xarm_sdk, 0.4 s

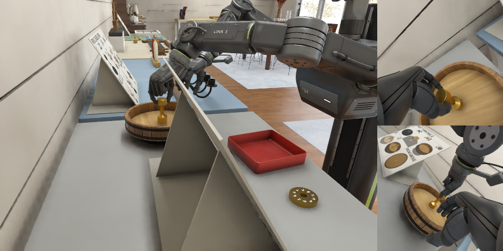R 549 -90 107, 27 21 -94, 74 58 34, 44, tips 13 11 105, 18 67 106, 4 67 105, -11 68 102, -23 70 92. L 657 -7 110, 0 0 -100, -97 -24 0, 16, tips 13 -20 104, 14 -59 105, 6 -38 53, -9 -36 47, -18 -35 43. Base. Camera 758 753 366, -22 -89 -41, -97 23 1
right.set_servo_cartesian([548.7, -89.8, 107.4, 160.3, 0.1, 128.1])
right.set_gripper_position(461)
right.move_thumb(12.5, 10.9, 104.9)
right.move_index(18.0, 67.3, 105.7)
right.move_middle(3.7, 67.1, 105.4)
right.move_ring(-10.5, 67.6, 102.3)
right.move_little(-23.0, 70.0, 91.8)
left.set_servo_cartesian([656.6, -6.5, 109.5, 179.9, -0.1, -76.0])
left.set_gripper_position(166)
left.move_thumb(13.1, -19.9, 104.1)
left.move_index(13.5, -58.7, 105.2)
left.move_middle(5.7, -37.8, 52.8)
left.move_ring(-8.6, -35.9, 46.7)
left.move_little(-18.0, -34.7, 42.8)
base.move(0.0, 0.0, 0.0)

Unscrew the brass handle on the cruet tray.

right.set_servo_cartesian([548.7, -89.8, 107.3, 160.3, 0.1, 128.1])
right.set_gripper_position(463)
right.move_thumb(11.9, 11.0, 104.5)
right.move_index(18.0, 67.7, 105.2)
right.move_middle(3.7, 67.7, 105.1)
right.move_ring(-10.5, 67.1, 102.3)
right.move_little(-23.0, 69.9, 91.8)
left.set_servo_cartesian([656.5, -6.3, 110.0, 179.9, -0.1, -75.9])
left.set_gripper_position(291)
left.move_thumb(13.1, -11.9, 104.2)
left.move_index(13.2, -67.4, 105.3)
left.move_middle(5.7, -36.8, 57.8)
left.move_ring(-8.6, -34.9, 49.7)
left.move_little(-18.0, -33.7, 45.8)
base.move(-0.1, 0.0, 0.0)
